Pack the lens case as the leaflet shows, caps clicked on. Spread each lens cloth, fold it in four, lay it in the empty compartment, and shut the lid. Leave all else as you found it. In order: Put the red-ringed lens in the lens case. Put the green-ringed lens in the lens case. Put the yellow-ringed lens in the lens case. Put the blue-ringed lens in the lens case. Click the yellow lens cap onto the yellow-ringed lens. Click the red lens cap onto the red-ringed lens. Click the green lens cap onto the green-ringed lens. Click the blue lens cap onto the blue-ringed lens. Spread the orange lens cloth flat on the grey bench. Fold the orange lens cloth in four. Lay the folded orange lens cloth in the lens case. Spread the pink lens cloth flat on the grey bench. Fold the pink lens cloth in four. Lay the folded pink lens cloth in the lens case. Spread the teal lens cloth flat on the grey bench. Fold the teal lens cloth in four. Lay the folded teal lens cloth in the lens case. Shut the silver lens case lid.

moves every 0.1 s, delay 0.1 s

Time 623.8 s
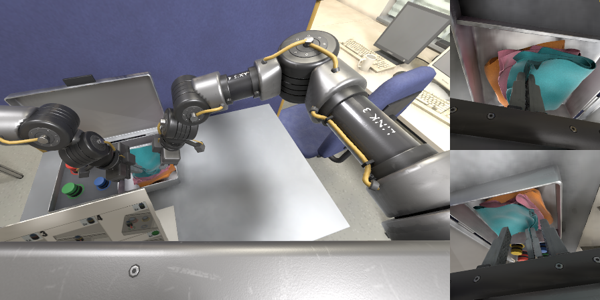C555 R446625326451587506519517403047e538545329 L422639324516596523477481595003e357545294 E500556

L499489504e500489499
L498486505
L498484505
L499485505
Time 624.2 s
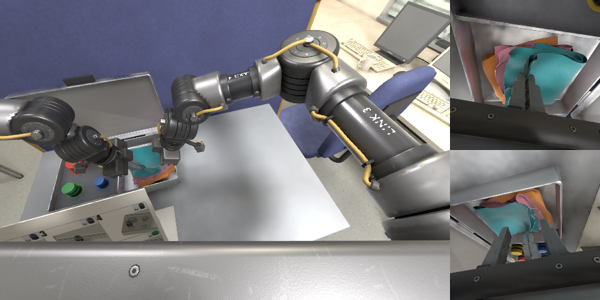C555 R446624326451587506519517403047e538545329 L422634325516596523477481595003e357541294 E500556

L499487504
L499491503
L500495502
L500498501
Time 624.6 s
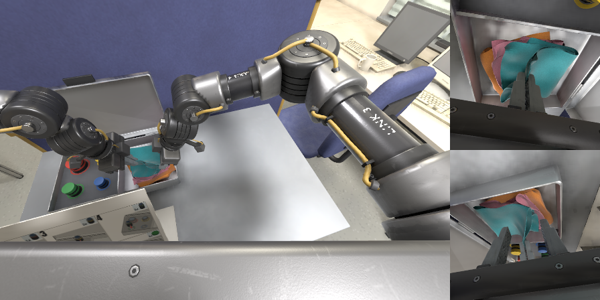C555 R446624326451587506519517403047e538545329 L421630327516596523477481595003e357538293 E500556

hold
hold
R499498501 L500497501
R497497504500500500504 L499494503
R496495507501500501500e497494499 L498490505
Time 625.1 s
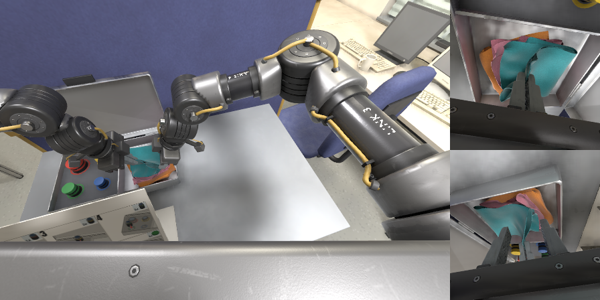C555 R445624326451587506520517403047e538545329 L421628327516596523477481595003e357537292 E500556

R495494510 L497488506
R494492511501500501500 L497487507
R494493510 L497488507
R495494508501500501500 L497490506
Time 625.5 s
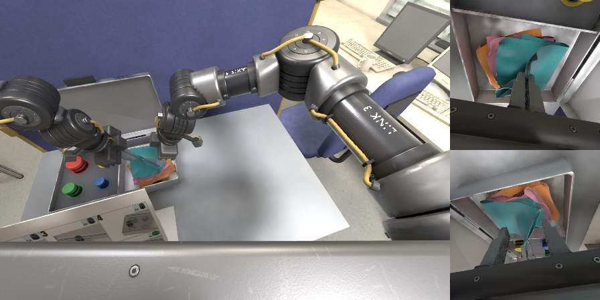C555 R443622330450586506519518404051e537543329 L420625329516596523477481595003e357536292 E500556

R496496505 L498493504
R498498503500500501503 L499496501
hold
hold
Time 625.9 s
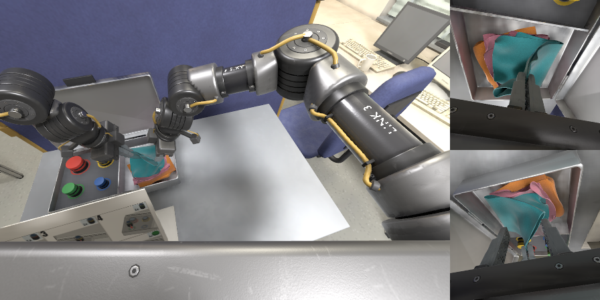C555 R442621332449586507519519404054e537543329 L419622331516596523477481595003e356534291 E500556

R501500499500500500495
hold
hold
R500499500
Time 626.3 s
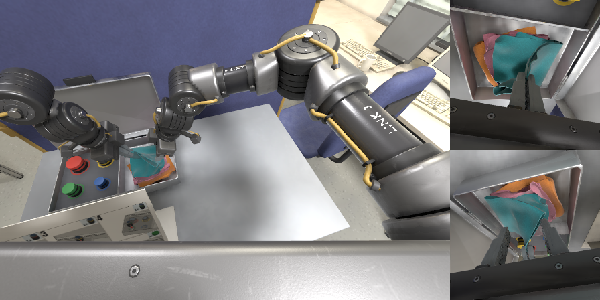C555 R442621332449586507519519404049e537543329 L419622331516596523477481595003e356534291 E500556

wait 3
R500503498 L501500500
R499506496499500499505
R498510493498500499500 L501501500
R497512491498500499500 L500501500
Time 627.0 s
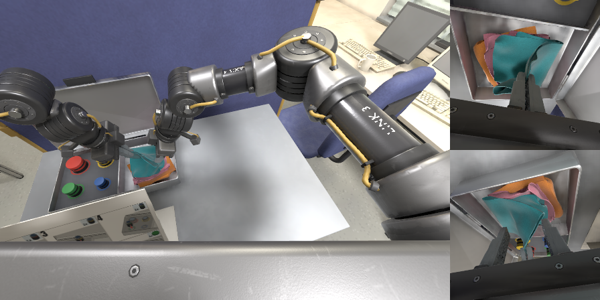C555 R442623330450586506519518403054e535544328 L419622331516596523477481595003e356534291 E500556

R497514491497500498497 L500502500
R497514492 L500502500
R497514494498500499500 L501503499
R498515494498500499500 L501504499
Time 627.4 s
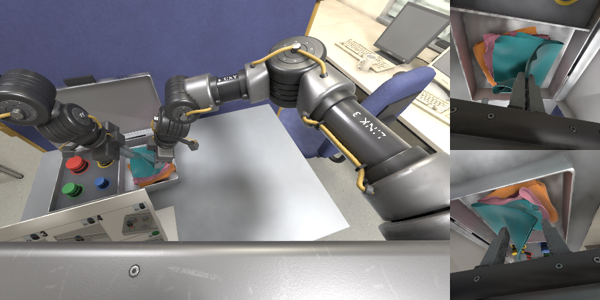C555 R440628327452587503520514403051e533548328 L419623331516596523477481595003e357535291 E500556

R500516496497500499500 L502506498
R500516498 L502506498
R500512499498500500503 L502505498
R500508499 L501503499
